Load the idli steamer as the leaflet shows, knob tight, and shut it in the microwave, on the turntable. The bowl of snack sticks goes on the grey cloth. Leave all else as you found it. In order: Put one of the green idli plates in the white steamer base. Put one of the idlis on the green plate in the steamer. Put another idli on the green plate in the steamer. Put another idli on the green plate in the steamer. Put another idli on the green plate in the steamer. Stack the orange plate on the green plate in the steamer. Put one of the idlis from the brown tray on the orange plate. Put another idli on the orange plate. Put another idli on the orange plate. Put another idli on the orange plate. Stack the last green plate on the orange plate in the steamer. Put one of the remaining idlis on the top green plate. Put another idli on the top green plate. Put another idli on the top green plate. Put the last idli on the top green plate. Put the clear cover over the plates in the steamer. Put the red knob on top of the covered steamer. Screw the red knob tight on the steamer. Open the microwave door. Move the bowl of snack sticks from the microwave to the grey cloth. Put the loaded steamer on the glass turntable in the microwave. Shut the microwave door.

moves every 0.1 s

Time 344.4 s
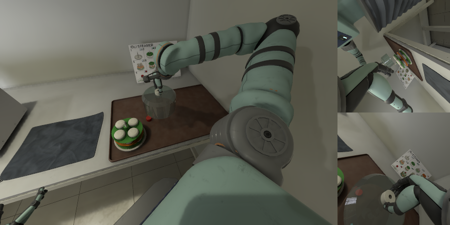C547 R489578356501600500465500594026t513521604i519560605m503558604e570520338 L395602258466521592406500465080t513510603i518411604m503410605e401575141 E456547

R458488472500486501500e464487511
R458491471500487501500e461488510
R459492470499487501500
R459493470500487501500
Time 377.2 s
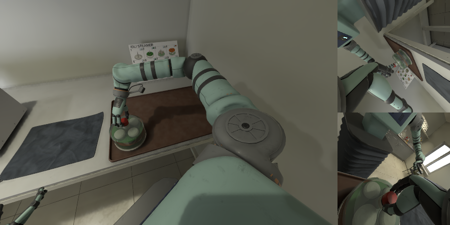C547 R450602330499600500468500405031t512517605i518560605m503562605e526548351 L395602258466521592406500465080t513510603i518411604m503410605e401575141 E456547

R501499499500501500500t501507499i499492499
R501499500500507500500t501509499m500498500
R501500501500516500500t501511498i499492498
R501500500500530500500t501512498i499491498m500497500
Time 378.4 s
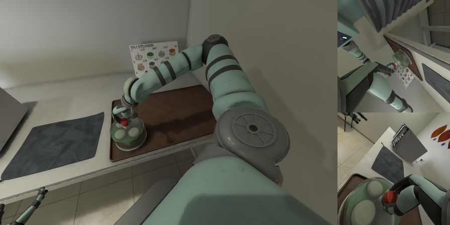C547 R450603331501600499402501521029t512519604i519560605m504561605e539534351 L395603259466521592406501465080t513510603i518411604m503410605e402576142 E456547

R504500500500547500500
R503500500501547500500e462492495
R503500500501547500500t502511498i498489498m500495499
R503500500500547499500t501504499i499496499m500498499
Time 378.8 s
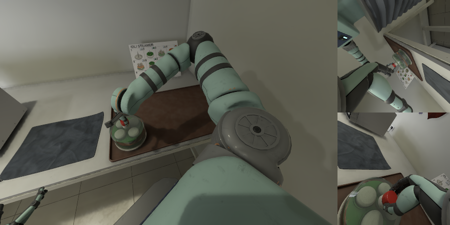C547 R449602331499600499440501580029t513519604i519560606m504561605e524531349 L396602258466521592406501465080t513510603i518411604m503410605e402575141 E456547

R504500500500546499500t499500500i500501500m500501500
R504499500501535499500t499499500m500502500
R504499500501520499500t499498500i500501500m500502500
R503499500501504499500t500498500i500501500m500503500
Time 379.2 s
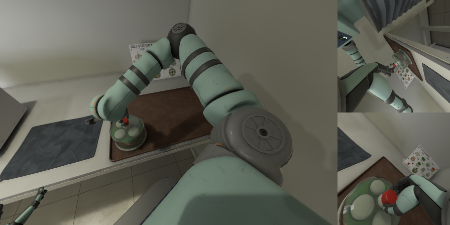C547 R450602331499600499485501599032t513517604i519563606m503562605e511525344 L396602258466521592406500465080t513510603i518411604m503410605e402575141 E456547

R502498500501491500500t500495500i500505500m500505500
R502498500500475500500t500493500i499507499m500505500
R502499500500461500500
R502499501500455500500t500497500i499502500e543516514
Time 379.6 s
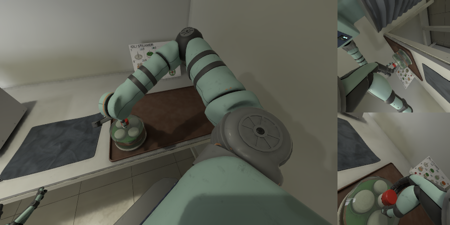C547 R450602331500600499454501589045t513511604i519569605m503568605e519530348 L395602258466521592406500465080t513510603i518411604m503410605e402575141 E456547

R502499500500453501500
R502499500500452501500
R502499500500452501500
R501499500499454501500
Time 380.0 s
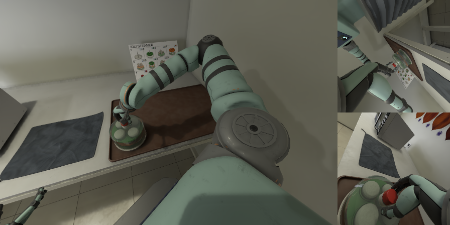C547 R450603330501600500410501544046t513510604i518569606m503569605e536534350 L395602258466521592406500465080t513510603i518411604m503410605e401575141 E456547

R501499500499455500500
R500498501500456501500
R499497501500457502500e504517503
R500498500499456501500
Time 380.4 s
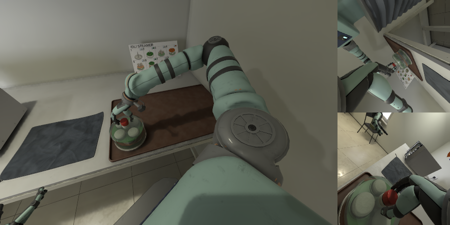C547 R450603331501600501405501470046t513510604i518569606m503569605e540537351 L395602259466521592406500465080t513510603i518411604m503410605e401575141 E456547

R501499500499454500500t500501500m500499500
R501499499499454501500t500506500i500494500m500494500
R500498499499453500500i500489500m500490500
R500498499500462500500i500493500m500495500
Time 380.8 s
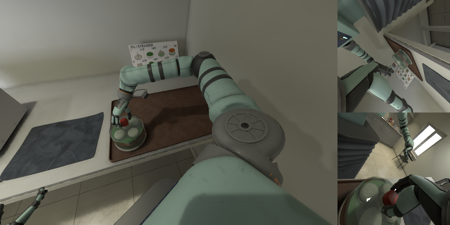C547 R450603331500600500447500415037t513514604i518564606m503564605e531548351 L395603258466521592406500465080t513510603i518411604m503410605e401575141 E456547

R500498498500476500500t500504500i500494500m500499500
R502499498500491500500t500504500i500499499
R502500499500505500500t500499500i500497500m500499500
R503500500500521499500t500507499i499495499m500497499e514494502
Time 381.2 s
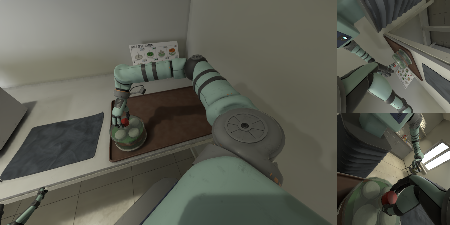C547 R450603330500600500462500407033t513515605i518561606m503562605e528549351 L395603258466521592406500465080t513510603i518411604m503410605e402575141 E456547

R503499500500536499500t501513498i499490498m500495499
R502498500500545500500t501516496i499488496m500494498
R501496501501547501500t502514497i499488497
R501497501500546501500
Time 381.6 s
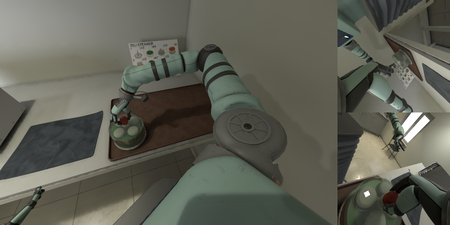C547 R450601330501600501415501447029t512518604i518559605m503561605e538540351 L395600258466521592406500465080t513510603i518411604m503410605e401573141 E456547

R501497500499544501500
R502498500500543500500
R502498500500544500500
R502498500500545501500
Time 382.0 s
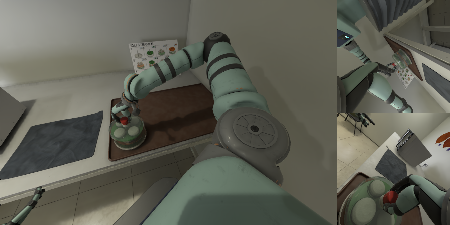C547 R450601330502600500400502502029t512518604i518559605m503561605e539532350 L395600258466521592406500465080t513510603i518411604m503410605e401574141 E456547

R503498501501547501500
R503498501501547501500
R502498500500547500500
R502498500500547500500t500508498i500493498m500497499
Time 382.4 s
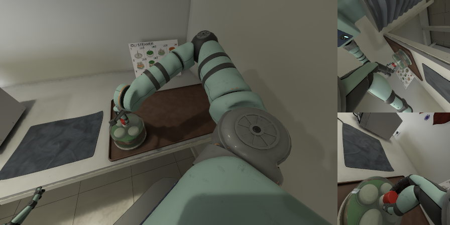C547 R450601330500600498425501567029t513518604i518559605m503561605e527531349 L396600258466521592406500465080t513510603i518411604m503410605e401574141 E456547

R502499500501547500500t500501500i500499500m500499500
R502498499501542499500t500499500i500501500m500501500
R503497499501529499500t500498500i499501500m500502500
R504497500501514500500t499498500i499501500m500502500
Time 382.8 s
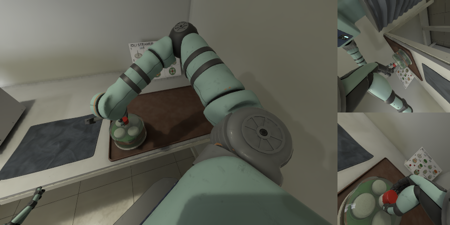C547 R450601330499600499484501599033t513517604i518563606m503563605e512525344 L396601258466521592406501465080t513510603i518411604m503410605e402574141 E456547

R504498500501500500500t500497500i499501500m500502500
R503498499500485500500t500494500i500506499m500506500
R502498499500469500500i500506499m500505500
R501499500500458500500i500505499
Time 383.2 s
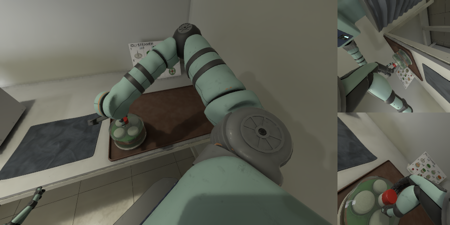C547 R450601330500600499463501593043t513512604i518568605m503568605e517527346 L396600258466521592406500465080t513510603i518411604m503410605e401574141 E456547

R501499501500454500500i500501500e543516514
R502499501500453501500
R502499500500452501500
R502501500500453501500
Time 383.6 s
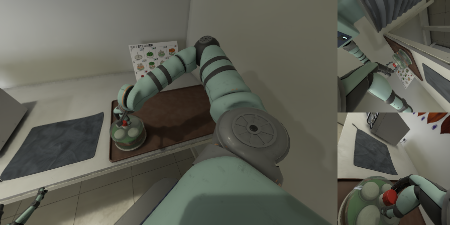C547 R450603330501600500411501546045t513511604i518569605m503568605e534535351 L395603258466521592406500465080t513510603i518411604m503410605e401576141 E456547

R501498500499454501500
R501498500499455501500
R500498501499457501500e505507501
R499497501499458501500
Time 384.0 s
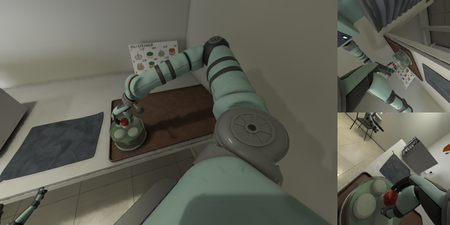C547 R450603330501600501401502487045t513511604i518569605m503568605e540536351 L395602259466521592406500465080t513510603i518411604m503410605e401575141 E456547

R500498500499456501500
R500498500499454501500t500503500i500497500m501497500
R500499499500453500500t500505500i500491500m501492500
R500499499500455500500i500490500m500493500
